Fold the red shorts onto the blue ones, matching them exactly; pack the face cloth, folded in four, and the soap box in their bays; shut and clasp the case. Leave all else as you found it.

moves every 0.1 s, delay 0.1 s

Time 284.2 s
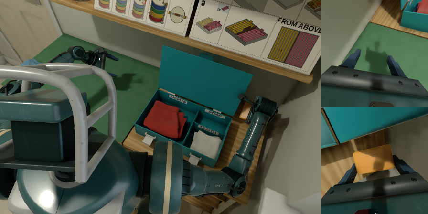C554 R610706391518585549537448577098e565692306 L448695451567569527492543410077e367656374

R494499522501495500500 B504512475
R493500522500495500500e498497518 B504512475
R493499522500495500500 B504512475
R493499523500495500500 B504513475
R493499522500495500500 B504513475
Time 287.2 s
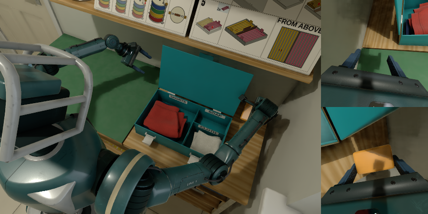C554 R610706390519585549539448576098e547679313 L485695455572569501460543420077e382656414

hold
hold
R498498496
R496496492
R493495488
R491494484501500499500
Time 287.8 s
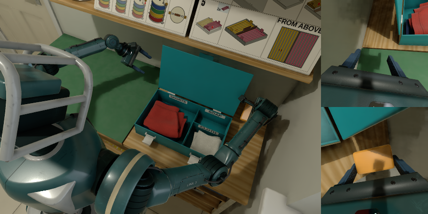C554 R610705388519585549538448576098e547680311 L485695455572569501460543419077e382656414

R489492480
R488491477
R486491477
R486491477501500500500
R485490477501502501500
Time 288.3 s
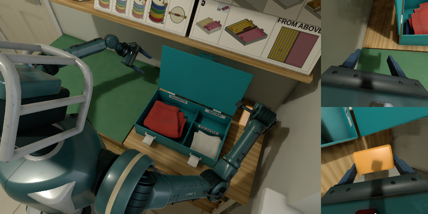C554 R603701376521584550538446575098e546687297 L485695455572569501460543419077e382656414

R486489476501506502500
R485489477501510505500
R484490479501512507500e493509492
R483490481501514508500
R482491484501515508500
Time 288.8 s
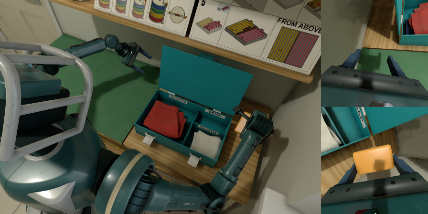C554 R596696365522584549550447569098e544691291 L485695455572569501460543420077e382657414

R483494490501516508500
R484497496501516509500e497503501
R486500500501515509500e500500499
R488500502502515509500e502498497
R486501505502515508500e502498497
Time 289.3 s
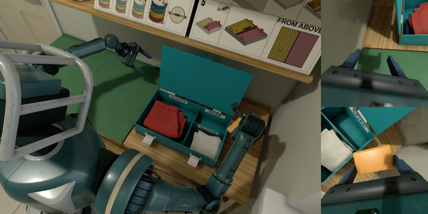C554 R587693361522587544576456548098e542693290 L485695455572569501460543420077e382656414

R484501506502515508500e501499498
R483501506502515508500e501499499
R483501506503515509500e501499499
R483502507503515508500e501499500
R483502507502515508500e501499501
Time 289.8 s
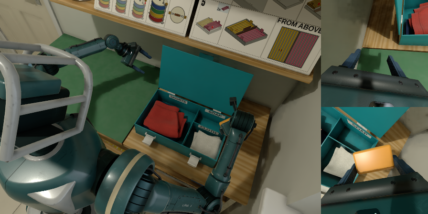C554 R578694364521589541592468522098e542693289 L485695455572569501460543420077e382656414

R484502507502516508500e502498501
R485502507502516508500e503497501
R484504509501515508500e503497504
R484505513500515508500e502497508
R484506515500515508500e502497511
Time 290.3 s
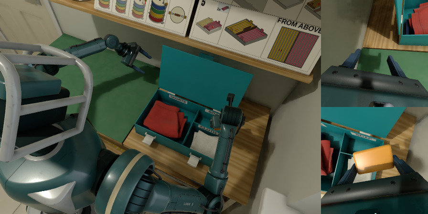C554 R570696368520591537598481494098e543691291 L485695455572569501460543420077e382656414

R485507516501516508500e502497512
R487508516501516508500e501497512
R489507515500516507500e502496511
R492507512500515507500e503495509
R496509509500514507500e503495506
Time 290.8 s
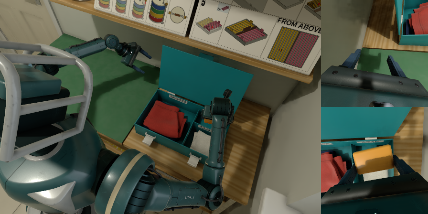C554 R563700376517593532594495465098e544690297 L485695455572569501460544420077e382657414

R499512508499509505500e504494503
R501514508498503503500e502496503
R501514506
R500511503499500501500
hold
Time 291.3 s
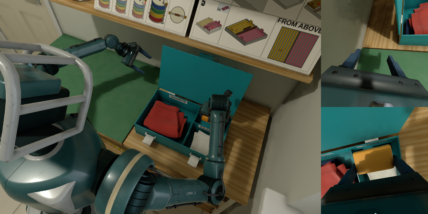C554 R562707380514595528590500456098e545688298 L485695455572569501460543419077e382656414

R500501500
hold
hold
R501502500
R501504501
R501507502500500499500
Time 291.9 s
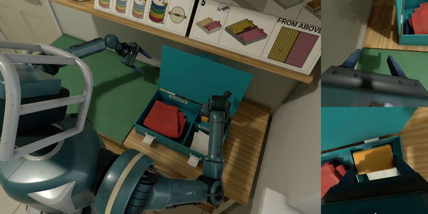C554 R563708380513595527590500456098e544689298 L485695455572569501460543419077e382656414

R500510502
R500513501
R500515500
R500516500
R499516500
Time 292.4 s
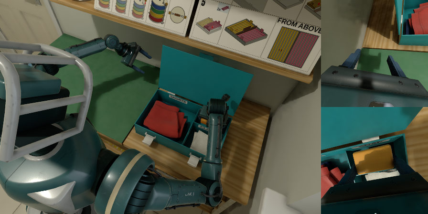C554 R563715381514595527590499456098e543691297 L485695455572569501460543420077e382656414

R499514500
R500512499
R500509499
R500505500
R500502500
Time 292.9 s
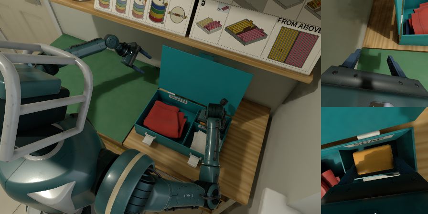C554 R562721381514595527590499456098e541693295 L485695455572569501460543420077e382656414

hold
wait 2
R500500500
R500502501
R500504501
R500504500
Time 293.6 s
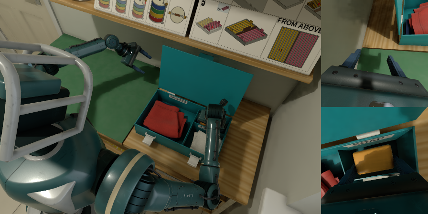C554 R562722381514595527590499456098e541693295 L485695455572569501460543420077e382656414

R500504500
R500504500
R500504500
R500504500
R500504500
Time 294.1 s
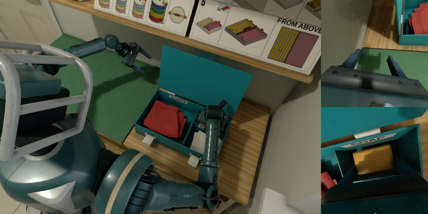C554 R563724381514595527590499456098e541693295 L485695455572569501460543419077e382656414

R500504500
R500504500
R500504501
R500500500500500500500
hold
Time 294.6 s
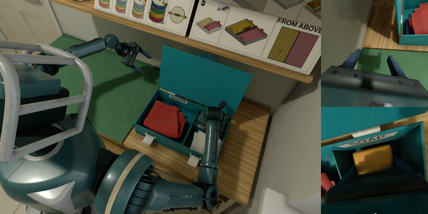C554 R563726381514595528590500456098e540694295 L485695455572569501460544420077e382656414

hold
hold
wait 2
R500500500499500500514
R500500500499500501510
hold
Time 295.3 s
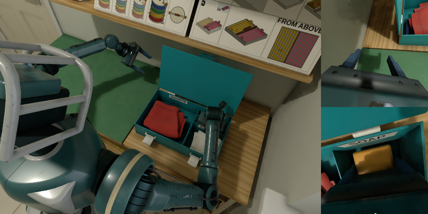C554 R563726381514595528590499456107e541694295 L485695455572569501460543420077e382656414

hold
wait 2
R499497500
R499493500
R500488500501500499500
R501485499
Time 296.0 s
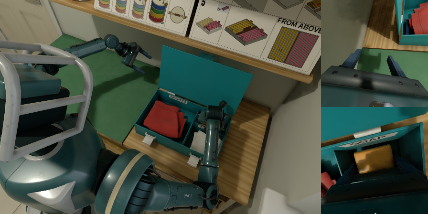C554 R562724381513595527590500456108e541693295 L485695455572569501460543420077e382656414

R501481499
R500478499
R500477499
R499477499501500499500
R499478498
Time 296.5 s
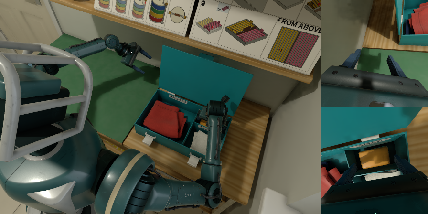C554 R562713381514595528590500456108e543690297 L485695455572569501460543420077e382656414

R498479497501500499500
R498481496501500500500
R498483496501500500500
R499487497501500500500
R499491498
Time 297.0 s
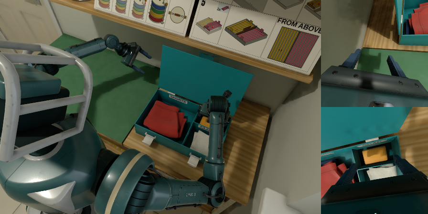C554 R561703379516594530590500456108e545688297 L485695455572569501460543420077e382656414

R500496499
hold
R500500500
hold
B499500500
B491500500
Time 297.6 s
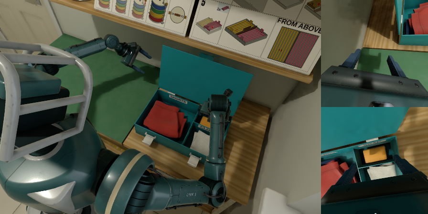C554 R561701378515594531590500456108e546688297 L485695455572569501460543419077e382656413

B476500501
B460501502
B451501503
B451501503
B460500502
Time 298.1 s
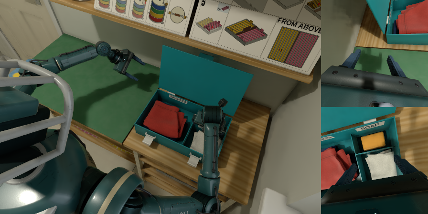C554 R552701362515594531590500456108e537688281 L474695438572569502460544419077e372656396

B475500501
hold
hold
hold
hold
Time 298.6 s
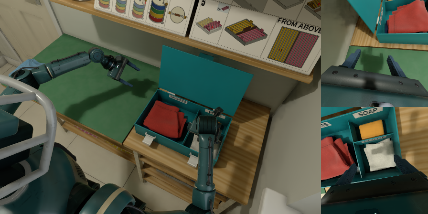C554 R549701357515594531590500456108e534688275 L471695433572569502460543419077e369656390

hold
hold
R498499498501499500460 L502497501498499498472
R496498495503498499460 L505493502496498497500
R494496492504497498460 L509489503494498495500
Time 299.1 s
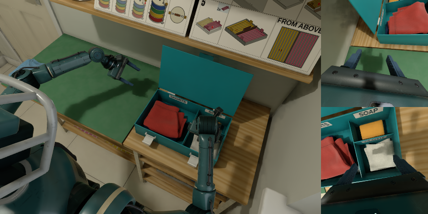C554 R548701356515593532590500457099e534688275 L472694433573568501462543418068e369657390

R492495490505496498460 L512484503492497493500
R489493488506494498460 L513481504490496491500
R487493486507493497460 L515479504489495490500
R486494485508493497460 L516478505488495489500
R485496486508494497460 L517477505488495489500
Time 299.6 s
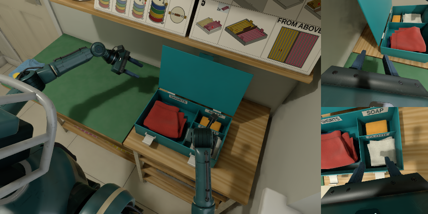C554 R542697349516588545595500467049e533690261 L480684435584554495475531408049e376658390

R484498487508494497460 L516478504488495489500
R483498488508493497460 L516478503488495489500
R483499489509493498500 L515478503487495489500
R482499490510493499500 L515477503487495489500
R479499491510492499500 L515477502488495489500
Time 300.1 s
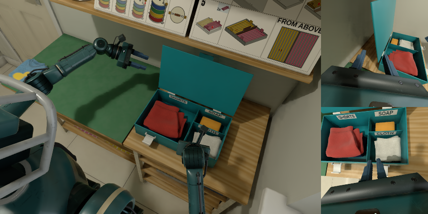C554 R533696343513578561598500479004e527693246 L488672437594535493488513402049e383659389

R477499492509492499500 L515477500488495489500e507501498
R476500493509492499500 L515478499488495489500e506501498
R477501493510493498500 L515478499488495489500
R479501494509494499500 L513480499489495490500
R481500496507495499500 L509483500491496492500
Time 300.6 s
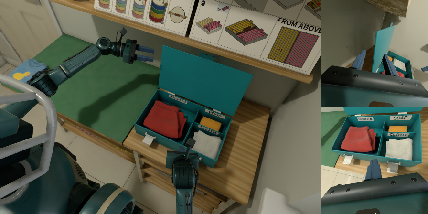C554 R521696339505566575600500493000e515697233 L496660437599514497498493400049e387660387

R485501498505495499500 L507488500493497494500
R489502499504496500500 L504492500495498495500
R495502499 L502496500
R498501500501500500500
hold
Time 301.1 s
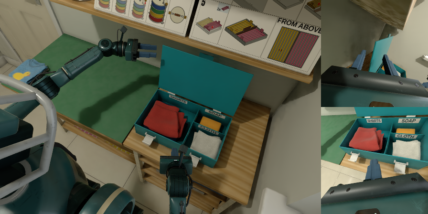C554 R516697338502562579600500498000e510698228 L498656437600507499500485401049e388661387

hold
L503500500
L506500501499499501500
L510500501
L512499501498498501500
